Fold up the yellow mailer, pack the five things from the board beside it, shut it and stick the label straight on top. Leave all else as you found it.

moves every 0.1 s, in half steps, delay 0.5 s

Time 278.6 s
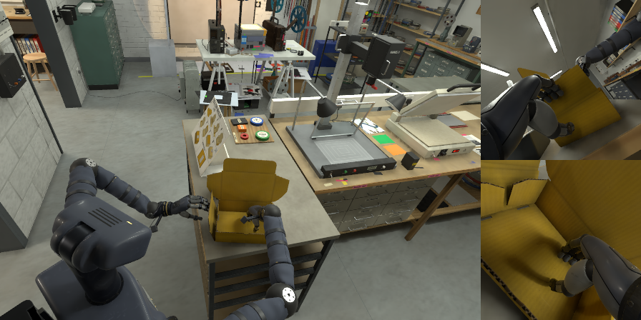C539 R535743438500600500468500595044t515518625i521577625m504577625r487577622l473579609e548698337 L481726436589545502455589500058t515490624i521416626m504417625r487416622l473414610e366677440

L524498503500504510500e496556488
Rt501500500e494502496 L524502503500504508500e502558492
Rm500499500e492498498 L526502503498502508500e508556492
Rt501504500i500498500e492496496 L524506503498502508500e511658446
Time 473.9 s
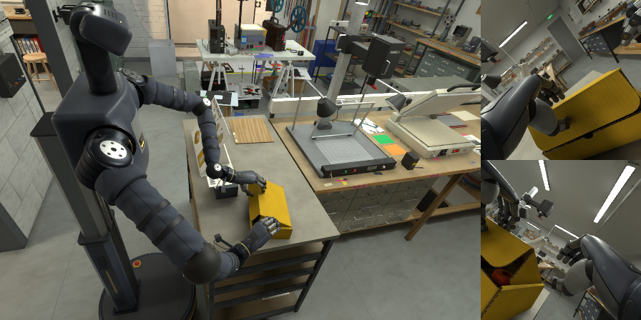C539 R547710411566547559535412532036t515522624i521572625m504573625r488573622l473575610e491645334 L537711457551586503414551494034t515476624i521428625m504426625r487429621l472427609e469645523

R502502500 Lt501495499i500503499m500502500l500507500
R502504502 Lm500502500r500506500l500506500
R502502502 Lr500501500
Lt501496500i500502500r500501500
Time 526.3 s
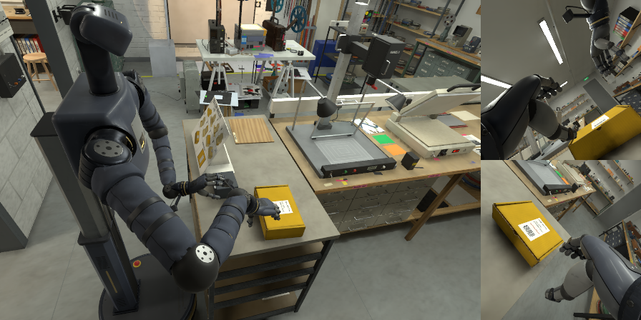C539 R537697411509599505585490552080t515499624i521594625m504594625r487594622l472596607e490626321 L497705451594533503467594507080t515501624i521406625m504405625r488405622l473405607e416681521

hold
hold
hold
hold
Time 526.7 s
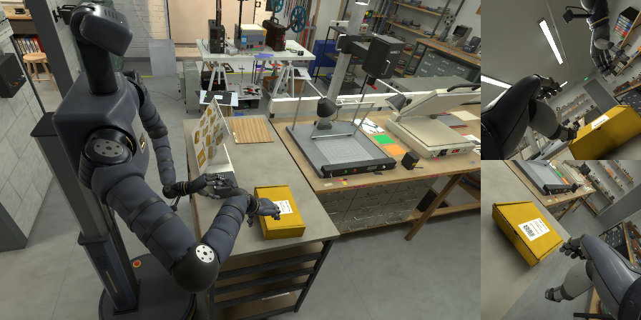C539 R537697411509599505585490552080t515499624i521594625m504594625r487594622l472596607e490626321 L497705451594533503467594507080t515501624i521406625m504405625r488405622l473405607e416681521

hold
hold
hold
hold
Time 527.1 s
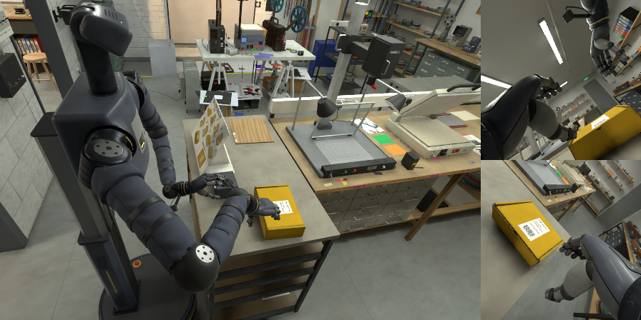C539 R537697411509599505585490552080t515499624i521594625m504594625r487594622l472596607e490626321 L497705451594533503467594507080t515501624i521406625m504405625r488405622l473405607e416681521

done
